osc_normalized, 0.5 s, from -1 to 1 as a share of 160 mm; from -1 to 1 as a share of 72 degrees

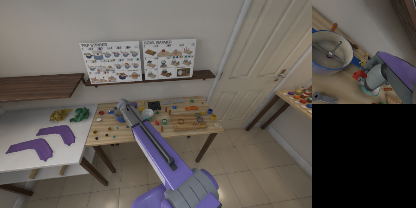R 759 11 127, -6 -15 -99, 84 -53 3, 9, tips 15 35 121, 24 59 122, 7 60 122, -8 28 64, -17 31 56. Base. Camera 31 136 892, 66 -31 -69, -43 -90 0

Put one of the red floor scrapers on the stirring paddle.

[0.465, 0.220, 0.003, -0.011, -0.008, 0.172, 1.00, 0.000, 0.000, 0.000, 0.000, 0.000, 0.000, 0.000, 0.000, 0.000, 0.000, 0.000, 0.000, 0.000, 0.000, 0.000, 0.000, 0.000, 0.000]
